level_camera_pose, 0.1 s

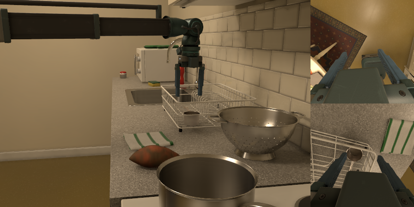R 124 204 1090, -2 100 0, -95 -2 -30, 80. L -1075 203 1416, 0 100 0, 99 0 14, 80. Camera 361, 0 22 98, 100 1 0
R531551522498600500405498470080 L231551604500600500599500514080

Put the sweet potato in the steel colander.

R525551509491600498416491446080
